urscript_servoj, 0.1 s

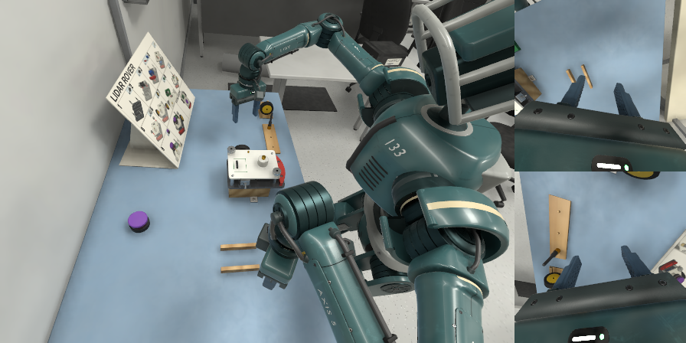R joints 110 49 -111 100 -78 82 -86, 471 -245 128, 0 0 -100, 72 69 0, 74. L joints 100 75 -78 130 106 -105 42, 319 292 200, 0 0 -100, 26 97 0, 54. Torso joints 380. Base. Camera 382 477 675, 1 -66 -75, -98 -15 12
servoj([1.9224, 0.8612, -1.9425, 1.7489, -1.3652, 1.4333, -1.5069]) # right
rq_move(84) # right
servoj([1.7509, 1.3103, -1.3659, 2.2661, 1.8566, -1.8326, 0.7375]) # left
rq_move(130) # left
set_torso([0.380])
set_base([0.000, 0.000, 0.0000])

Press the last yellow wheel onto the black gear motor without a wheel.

servoj([1.9438, 1.0180, -1.9575, 1.7938, -1.3981, 1.4648, -1.4781]) # right
set_base([0.000, 0.000, -0.0001])
